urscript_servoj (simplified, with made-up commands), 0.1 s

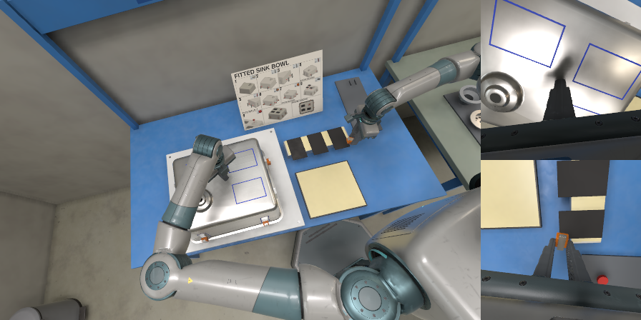R joints 78 48 -96 129 74 -83 20, 448 -206 87, 0 2 -100, 89 -46 -1, 23. L joints 83 60 -83 109 87 -92 63, 558 361 186, 0 1 -100, 24 -97 -1, 0. Torso joints 815. Base. Camera 221 351 1018, 40 -9 -91, -49 -86 -13
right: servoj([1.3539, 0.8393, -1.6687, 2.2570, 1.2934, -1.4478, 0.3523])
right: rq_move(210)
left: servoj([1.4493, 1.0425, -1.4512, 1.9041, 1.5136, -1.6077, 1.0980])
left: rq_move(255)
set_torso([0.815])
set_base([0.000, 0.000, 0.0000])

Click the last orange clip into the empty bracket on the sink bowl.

right: servoj([1.2775, 0.8043, -1.6233, 2.3436, 1.1466, -1.2663, 0.4148])
right: rq_move(255)
left: servoj([1.4245, 1.0391, -1.4634, 1.8999, 1.4976, -1.5786, 1.0973])
set_torso([0.813])
set_base([0.000, 0.000, -0.0001])
